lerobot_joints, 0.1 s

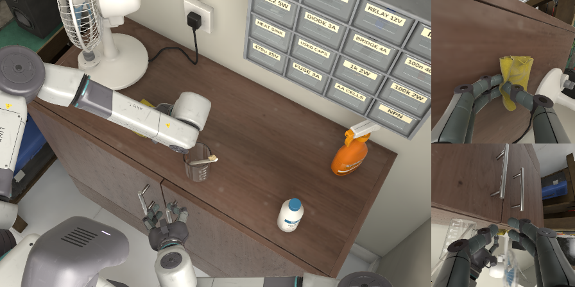R joints 90 25 -123 134 -6 -67 -4, 406 110 826, 57 59 -57, -77 63 -13, 15, tips 0 -17 145, 12 15 146, -12 16 146. L joints 119 32 -127 106 83 -93 -21, 599 277 823, 2 58 -82, 5 82 58, 0, tips 0 7 143, 12 -8 144, -12 -8 145. Torso joints 170. Camera 118 -215 1950, 41 25 -88, 53 -85 1
{"right_j1.pos": 90.1, "right_j2.pos": 25.0, "right_j3.pos": -122.9, "right_j4.pos": 134.5, "right_j5.pos": -5.6, "right_j6.pos": -66.7, "right_j7.pos": -3.8, "right_grip.pos": 12, "right_thumb_x.pos": 0.0, "right_thumb_y.pos": -16.8, "right_thumb_z.pos": 145.4, "right_index_x.pos": 11.5, "right_index_y.pos": 15.4, "right_index_z.pos": 146.4, "right_middle_x.pos": -11.5, "right_middle_y.pos": 15.7, "right_middle_z.pos": 146.5, "left_j1.pos": 118.9, "left_j2.pos": 31.8, "left_j3.pos": -126.5, "left_j4.pos": 106.5, "left_j5.pos": 82.6, "left_j6.pos": -92.6, "left_j7.pos": -20.9, "left_grip.pos": 0, "left_thumb_x.pos": 0.0, "left_thumb_y.pos": 7.0, "left_thumb_z.pos": 142.8, "left_index_x.pos": 11.5, "left_index_y.pos": -7.8, "left_index_z.pos": 144.5, "left_middle_x.pos": -11.5, "left_middle_y.pos": -7.9, "left_middle_z.pos": 144.5, "t1.pos": 169.6}

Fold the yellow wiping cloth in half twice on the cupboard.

{"right_j1.pos": 90.1, "right_j2.pos": 25.0, "right_j3.pos": -122.9, "right_j4.pos": 134.5, "right_j5.pos": -5.6, "right_j6.pos": -66.7, "right_j7.pos": -3.8, "right_grip.pos": 12, "right_thumb_x.pos": 0.0, "right_thumb_y.pos": -16.7, "right_thumb_z.pos": 145.6, "right_index_x.pos": 11.5, "right_index_y.pos": 15.7, "right_index_z.pos": 146.7, "right_middle_x.pos": -11.5, "right_middle_y.pos": 16.6, "right_middle_z.pos": 146.4, "left_j1.pos": 120.6, "left_j2.pos": 32.9, "left_j3.pos": -125.6, "left_j4.pos": 107.5, "left_j5.pos": 83.6, "left_j6.pos": -94.1, "left_j7.pos": -21.8, "left_grip.pos": 0, "left_thumb_x.pos": 0.0, "left_thumb_y.pos": 4.4, "left_thumb_z.pos": 141.7, "left_index_x.pos": 11.5, "left_index_y.pos": -6.7, "left_index_z.pos": 144.5, "left_middle_x.pos": -11.5, "left_middle_y.pos": -5.7, "left_middle_z.pos": 143.7, "t1.pos": 169.6}
